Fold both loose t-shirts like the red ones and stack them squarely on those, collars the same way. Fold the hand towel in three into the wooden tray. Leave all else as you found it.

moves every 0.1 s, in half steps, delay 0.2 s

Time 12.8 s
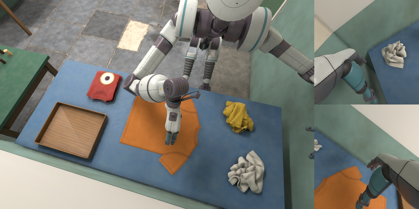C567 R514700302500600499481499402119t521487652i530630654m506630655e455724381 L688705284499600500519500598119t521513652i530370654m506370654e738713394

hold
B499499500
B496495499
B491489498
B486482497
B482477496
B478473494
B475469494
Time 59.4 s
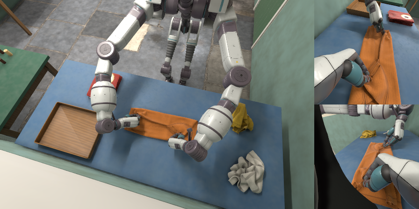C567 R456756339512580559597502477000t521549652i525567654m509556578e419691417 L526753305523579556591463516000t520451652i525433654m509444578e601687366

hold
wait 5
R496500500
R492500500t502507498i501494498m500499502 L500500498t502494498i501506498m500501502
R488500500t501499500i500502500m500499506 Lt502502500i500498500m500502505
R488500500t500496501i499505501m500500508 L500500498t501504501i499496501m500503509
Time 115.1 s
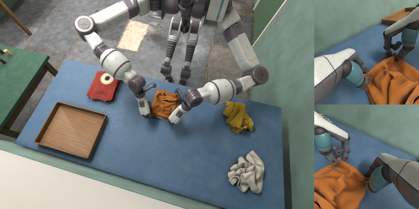C567 R482756345526596506494507400000t522544653i525569654m509554590e389671446 L515755334481596518549493587000t522456654i524427656m509446593e647715388

Rm500500496 Lt500488497i502513496m500500499
Rm500500496 Lt501479493i503520492m500500496
Rm500500496 Lt502471489i505527488
Rm500500496 Lm500500496
Rm500500496 Lm500500496
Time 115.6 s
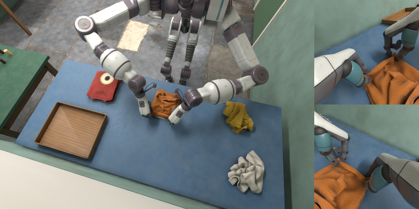C567 R482756345526596505494507400000t523545653i525569654m509554584e389671446 L515755334481596518549493587000t522454654i524431656m509446590e647715388

Rm500501497 Lt502474490m500500496
R500504500 L500504500m500500496
R500492502498500500500t502523491m500502499e500490500 L502492500m500500496
R500478502 L502478502498500502500m500500496
R500466504496500502500m500501499 L502466504496500502500m500500496
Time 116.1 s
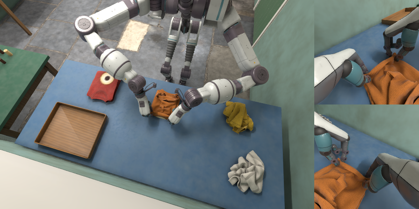C567 R482756345526596505494507400000t523545653i525569654m509555579e389671446 L515755334481596518549493587000t522454653i525431656m509446584e647715388

R502460506496500502500 L502458504496500502500m500499497
R502456506496500502500 L502456506496500502500m500499498e506478496
R502456506496498502500 L502456506496500502500
R504456506496498502500 L504456506494500500500m500499499
R504458508496500502500 L504456508494500500500
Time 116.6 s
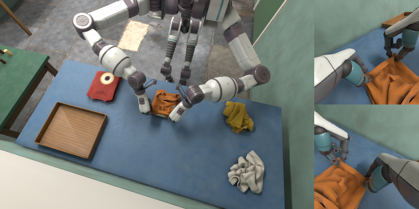C567 R482747346525597502494504400000t523545653i525569655m509556578e387666449 L516746335479597515549497587000t522453653i525431656m509445579e649711387

R504452510494500502500e494480512 L506454510494500502500
R504450512494500502500e491476516 L506452514496500502500e514484500
R505452518494498502500e491476516 L507452518494500502500e512476500
R505448518494498502500 L505448518494500502500
R505456522494498502500 L507456522494500502500
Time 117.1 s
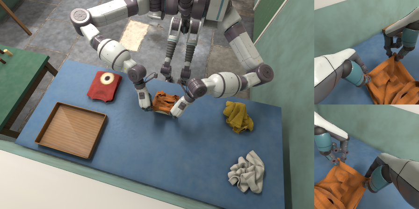C567 R483735348523597497494499400000t523545653i525569655m509556578e386661452 L517734338478597510548501588000t522453653i525431656m509444579e651707387

R505450522494500502500 L509452522494500502500
R507452524494500502500 L509450524494500502500
R509450526494498502500e491478518 L509450526494500502500
R507450526494498502500e493476520 L509450528494500502500
R507450528494500504500e493476520 L511452528492498502500e510484502
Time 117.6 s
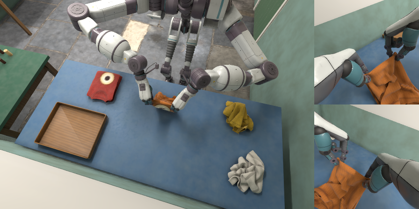C567 R485723354522597491495492400000t523545653i525569655m509556578e383657457 L519722343476597504548508587000t522453653i525431656m509444579e654703388

R507454530494500504500e493482520 L511454530492498502500e514484500
R507454530492498502500e493484522 L509454530494500504500
R509452532492498502500e489482526 L509452532494500504500
R509454536492498502500e493480524 L511456538492500502500
R509458540492498504500 L513460542492498502500
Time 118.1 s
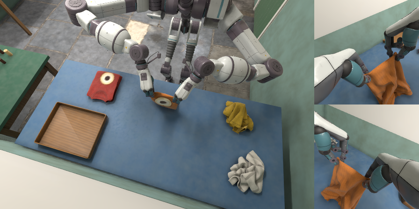C567 R486710361520597485497485401000t523545653i525569655m509556578e381652463 L521710350474596498547515587000t522453653i525431656m509444579e658698389

R509456540492498504500 L511456542492498502500
R509458540494500502500 L511458540492500502500
R509460536494500502500 L509460536492500502500
R507458526492498502500 L507460526494500502500
R503458518492498502500 L505458518494500502500
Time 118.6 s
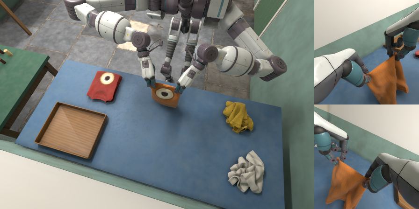C567 R489699371518596478498478402000t523546652i525569655m509556578e379649469 L524699361472595490546523586000t522453653i525431656m509444579e661694389

R502458510494498502500e500478514 L502458510494500502500
R500456502 L500458502
R498456496498500502500 L498456496498500500500
R496456494 L498456494498500500500e490472488
R496458494498500500500 L496458494498498500500
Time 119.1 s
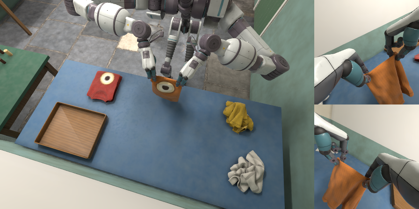C567 R489688374517595473499473404000t523546652i525569655m509556578e379644472 L525688364470594485545527585000t522453653i525431656m509444579e659690387

R496458494 L496456494496498500500
R496460494496500500500 L496460494
R496464492e502482506 L498464494498500500500
R498476496 L498476494
hold
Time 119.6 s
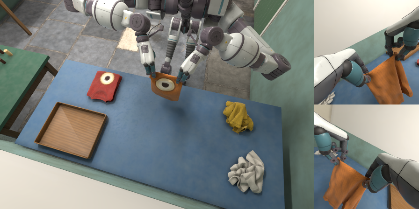C567 R489678372516594471499471404000t523546652i525569655m509556578e380640473 L524678362471594483544529585000t522453653i525431656m509444579e656684384

L500500500
R498502500
hold
hold
hold
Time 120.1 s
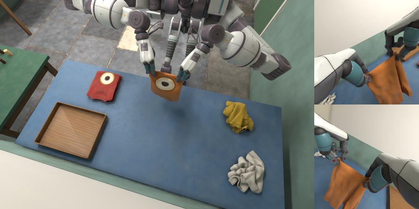C567 R488676372516594471499471404000t523546652i525569655m509556578e380639473 L524676362471594483544529585000t522453653i525431656m509444579e655684384

hold
hold
hold
hold
hold
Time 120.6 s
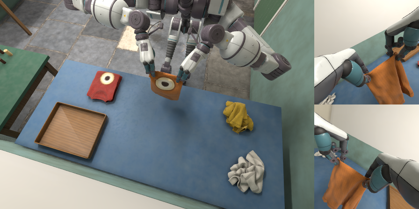C567 R488676372516594471499471404000t523546652i525569655m509556578e380639473 L524676362471594483544530585000t522453653i525431656m509444579e656684384

hold
hold
hold
hold
hold
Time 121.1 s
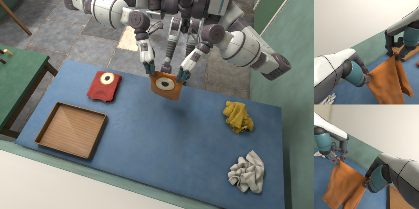C567 R488676372516594471499471404000t523546652i525569655m509556578e380639473 L524676362471594483544530585000t522453653i525431656m509444579e656684384

hold
hold
hold
hold
hold
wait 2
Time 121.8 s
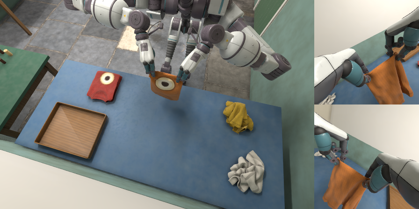C567 R488676372516594471499471404000t523546652i525569655m509556578e380639473 L524676362471594483544530585000t522453653i525431656m509444579e656684384

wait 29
B500498500
B499495500
B499492501
B498489501
B498486501
B497483501
B497481502
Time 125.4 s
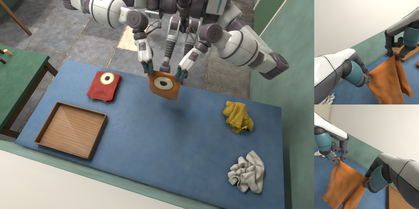C567 R485676373516594471499471404000t523546652i525569655m509556578e376639474 L520676364471594483544530585000t522453653i525431656m509444579e652684386

B496478502
B496476502
B495474502
B495471503
B495469503
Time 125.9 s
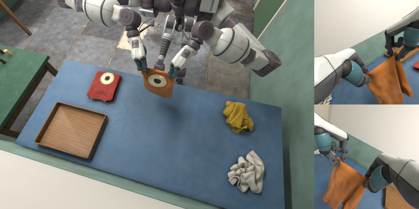C567 R475676378517594471500471404000t523546652i525569655m509556578e366639478 L511676368471594482543530585000t522453653i525431656m509444579e642684391

B495467503
B494465503
B494464503
B494462503
B493461503
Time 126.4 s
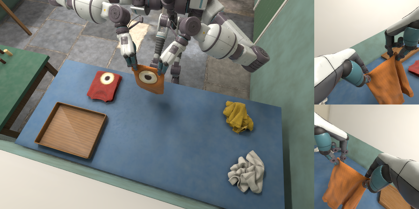C567 R461676384517594471501471404000t523546652i525569655m509556578e351639483 L497676375471594482542530586000t522453653i525431656m509444579e628684400

B493460503
B493459504
B493458504
B493457504
B493457503
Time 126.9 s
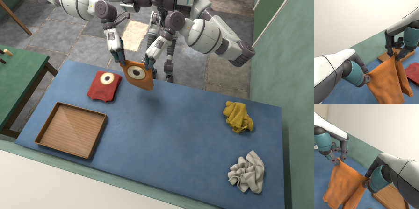C567 R444676392517594471502471404000t523546652i525569655m509556578e332639490 L480676383471594482541530586000t522453653i525431656m509444579e611684409

B493457503
B493457504
B493458504
B493458504
B493459503
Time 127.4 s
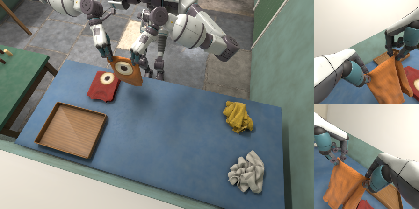C567 R425676400518594472503471404000t523546652i525569655m509556578e312639496 L461676391471594481540530587000t522453653i525431656m509444579e592684419

B493459503
B493461503
B494462503
B494463503
B494465503
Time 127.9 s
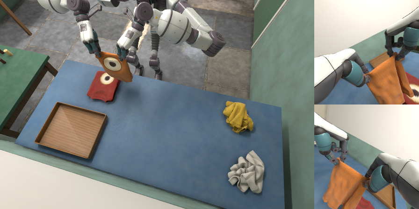C567 R408676407518594472504471405000t523546652i525569655m509556578e294639502 L444675399472594481539530587000t522453653i525431656m509444579e574684428

B494467503
B495469503
R502498500500500502500 B495470503
B496472503
B496475502
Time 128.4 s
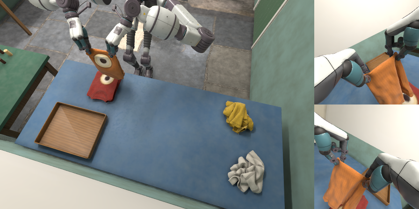C567 R394676413518594472506471405000t523546652i525569655m509556578e279639506 L430675405472594481538530587000t522453653i525431656m509444579e560684436

B496478502
B496480501
R502500500 B497483501
B498486501
B498489501
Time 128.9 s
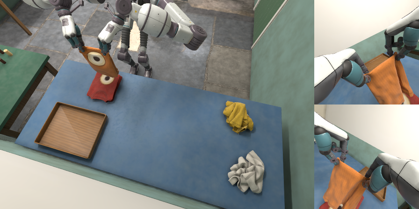C567 R384676416518594472506471405000t523546652i525569655m509556578e269639509 L420675409472594480538530588000t522453653i525431656m509444579e550684440

B499491501
B499494501
hold
hold
hold
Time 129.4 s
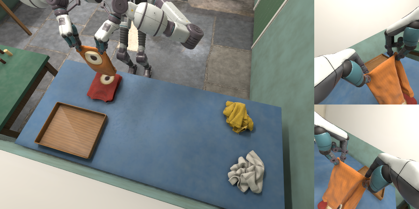C567 R381676417518594472507471405000t523546652i525569655m509556578e265639510 L416676410472594480538530588000t522453653i525431656m509444579e546684442

hold
hold
hold
hold
hold
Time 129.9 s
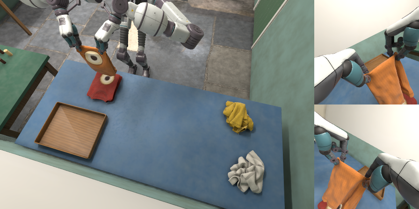C567 R381676417518594472507471405000t523546652i525569655m509556578e265639510 L417676410472594480538530588000t522453653i525431656m509444579e547684442

hold
hold
R500500500
hold
hold
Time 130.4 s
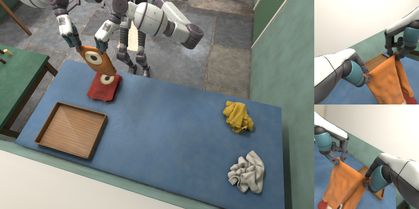C567 R381676417518594472507471405000t523546652i525569655m509556578e265639510 L417676410472594480538530588000t522453653i525431656m509444579e547684442

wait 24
R494500486502500500500 L496500486
R491500470 L493500470502500500500
R489500458504500498500 L489502458504500498500
R488502454 L488502454
R488500452502500500500e506496486 L488500452502500500500
R488498454502500500500 L488500452502500500500
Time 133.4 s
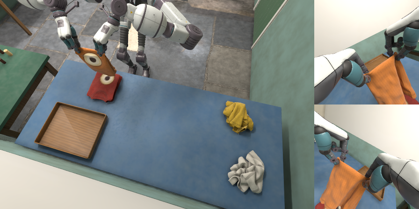C567 R379676411518595474506473404000t523546652i525569655m509556578e266640507 L415676404473595482538528588000t522453653i525431656m509444579e543684440

R488496452502500500500 L490500452504500500500
R486500447502500498500 L488500448
R484502445504500498500 L486500445502500500500e480496487
R484502445 L486502443502500500500
R486498443502500500500e513496478 L488500444504500498500
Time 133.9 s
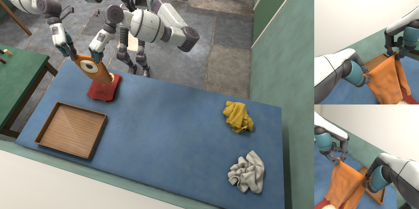C567 R376676399519595477507475403000t523546652i525569655m509556578e269640502 L412676392473595485538525589000t522453653i525431656m509444579e538685437

R488498444504500500500e515494476 L488500444
R486498443e519494473 L488498444502498500500
R486500441504500498500e517500473 L488502442504498500500
R486502438504500498500e519498471 L486504438504500500500
R486508436506502498500 L488508434504500498500
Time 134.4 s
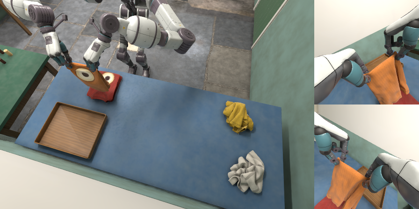C567 R373676384519596481507479402000t523546652i525569655m509556578e273639496 L408676377474596489538521590000t522453653i525431656m509444579e531684432

R486510434506502498500 L488508432504500498500
R486514436506500498500 L488510434506500500500
R488514442504500500500 L488514442506500500500
R490518454504500500500e517504477 L492516452504498500500
R493518468 L495518468502498500500
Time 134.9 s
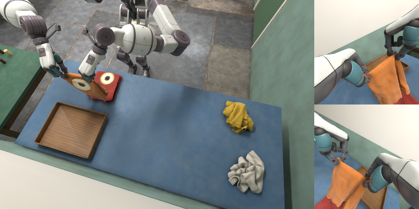C567 R369678368521597487506485401000t523546652i525569655m509556578e279641486 L405678361475597495539515591000t522453653i525431656m509444579e522684428

R495522480502500498500 L499522480
R498532488 L498532488500500500500e502510502
R498542492 L498542492
R498546494 L498548494
R498542496 L500544496
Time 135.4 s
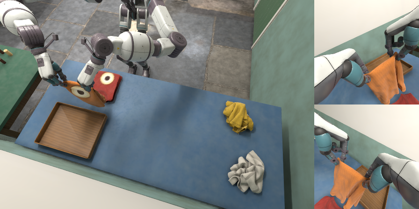C567 R368684362522597489506488401000t523546652i525569655m509556578e281644483 L404684354475597497538513591000t522453653i525431656m509444579e521686428

R498528498 L500526498
hold
hold
hold
hold
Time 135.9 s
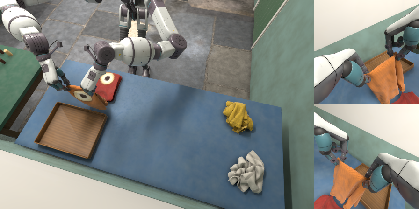C567 R368692361522597489506487401000t523546652i525569655m509556578e280647482 L403692353475597497538513591000t522453653i525431656m509444579e521690429

hold
hold
L502500500
hold
hold
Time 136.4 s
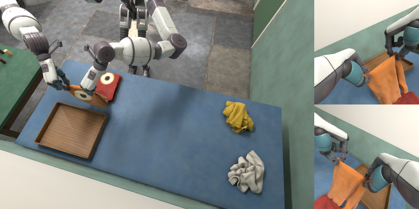C567 R368692361522597489506487401000t523546652i525569655m509556578e280647482 L403692354475597497538513591000t522453653i525431656m509444579e521690429

hold
hold
hold
hold
hold
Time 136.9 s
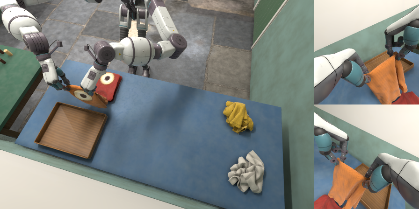C567 R368692361522597489506487401000t523546652i525569655m509556578e280647482 L404692354475597497538513591000t522453653i525431656m509444579e521690429

hold
hold
hold
hold
hold
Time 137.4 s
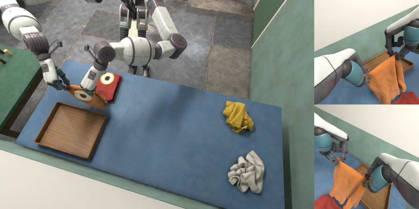C567 R368692361522597489506487401000t523546652i525569655m509556578e280647482 L404692354475597497538513591000t522453653i525431656m509444579e521690429

hold
hold
hold
hold
hold
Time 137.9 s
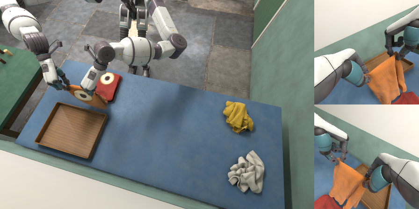C567 R368692361522597489506487401000t523546652i525569655m509556578e280647482 L404692354475597497538513591000t522453653i525431656m509444579e521690429

hold
hold
R498500498 L500500498
R494508490e504496496 L496506490
R493516484 L493516484
R492524488 L494526488
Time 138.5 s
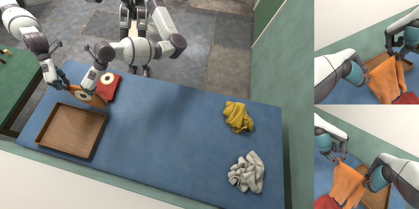C567 R368692360522597489506487401000t523546652i525569655m509556578e281646482 L404692353475597497538513591000t522453653i525431656m509444579e521690428

R496530498 L498530498
R500528510498500502500 L502526508498500500500
R503520518496500502500 L503520518496500500500
R505510526494500502500 L505512528494500500500
R507508534492500502500 L507508536492500502500
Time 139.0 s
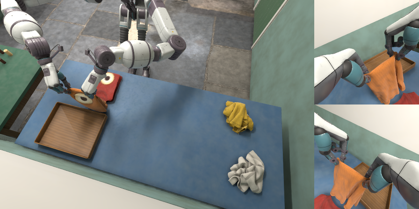C567 R367698359521597488506487401000t523546652i525569655m509556578e280649482 L403698352475597496538513591000t522453653i525431656m509444579e521693429

R507506542492500502500e479502527 L509504540492500502500e535508517
R508506546492500502500e477500529 L511506544492500502500e537508519
R508504546492500502500e479504527 L510506546492500502500e535508519
R509506544490500502500e479508527 L509508544492502502500
R509510542490500502500 L509510542490502502500
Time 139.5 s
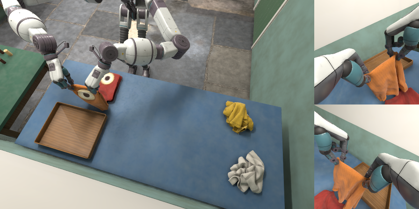C567 R369700369520596481506480402000t523546652i525569655m509556578e275650489 L405700362474596489538521590000t522453653i525431656m509444579e529696434

R509512542490500502500 L509510542490500502500
R509514542492500502500 L509512544490500502500
R509514542490500502500 L509514544490500504500
R509514544490500502500 L509516544490500504500
R509518544490500502500e483518523 L509516542490500502500e531514525
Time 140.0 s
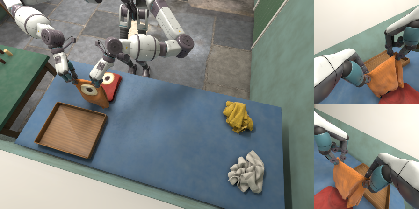C567 R371702379518594472506471405000t523546652i525569655m509556578e270655495 L407702372472594480538530588000t522453653i525431656m509444579e537700439

R509518542490500502500e485516522 L509518542490502502500e527510525
R509522542488498504500e485522522 L511520542488502502500e529514527
R507526542488500504500e485528520 L509526544488500502500e527522527
R509526542488500504500e485530520 L509524542488500502500
R507526540488500502500i504476490e487528520 L507524542490500504500
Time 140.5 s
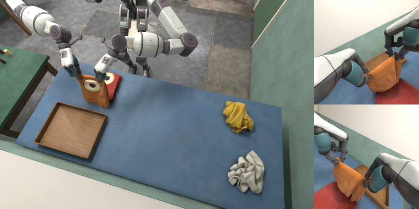C567 R373707390516591463508461408000t523546652i525569655m509556578e266660500 L409707383470591471537539584000t522453653i525431656m509444579e544705446

R507528540488500502500 L509526540490500504500
R509524538488500504500 L509524538488500504500
R509530540488500504500 L509530540486500502500
R509530538486500504500 L507530538486500502500
R507532536486500504500t501522492 L507530538486500504500
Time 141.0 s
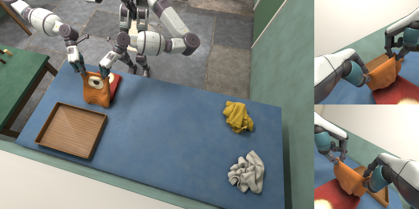C567 R375713400514587453508452413000t523546652i533567655m509556578e263668505 L411713393468587461536549580000t522453653i525431656m509444579e549711453

R507532536486500504500e496534514 L507532536484502503500e521526537
R507532536486500504500e496534514 L507532536484500503500e521524535
R509532534484498503500e496536514 L507532534486500504500e515526535
R507532532484498501500e500542514 L507532534486500504500
R505532532486500502500e500538512 L507532532486500502500
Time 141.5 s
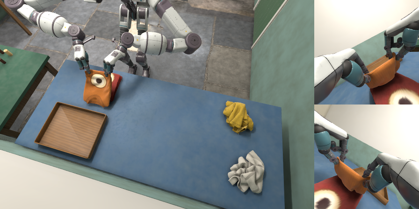C567 R377721409511581442510441420000t522547652i533567655m509556578e262678508 L413721402466580450534560572000t522453653i525431656m509444579e554718462

R505532532486500504500 L507532532486500504500
R507530532486500504500 L505530532484502503500
R507532530486500504500 L505530530484500503500
R507532528486500504500 L505530528486500504500
R507532528486500504500 L505530528486500504500
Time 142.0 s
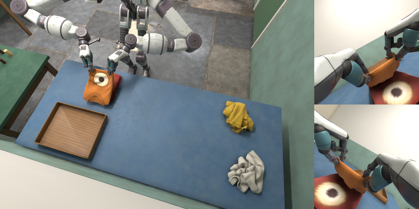C567 R378728416510573432511432428000t521548652i533567655m509556578e262688511 L414728409464572441533570564000t522453653i525431656m509444579e558726471

R505530526486500502500e504534508 L507530526486500502500
R505530526486500502500e504532508 L505530526486500502500
R505530524486500504500e504530506 L505528524486500504500
R505528522486500504500 L505528524486500504500
R503526520488500504500 L505526522488500504500e507516530
